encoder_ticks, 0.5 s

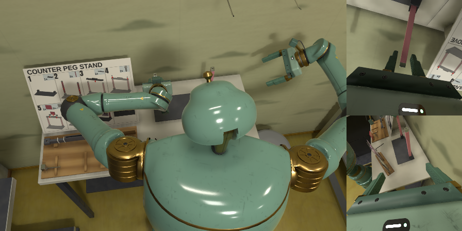R joints 76 50 -70 69 -78 94 70, 544 -237 230, -5 82 -57, 100 5 0, 110. L joints 71 49 -88 130 47 -110 129, 504 212 184, 81 16 -57, -20 98 0, 34. Torso joints 360. Base. Camera -277 90 1232, 51 3 -86, 6 -100 0
2917,2619,1254,2838,1166,3121,2845,110,2859,2605,1047,3524,2585,793,3518,34,360,0,0,2048

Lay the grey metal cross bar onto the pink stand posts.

2917,2619,1254,2838,1166,3120,2845,110,2859,2661,1067,3658,2671,732,3491,34,360,0,0,2048
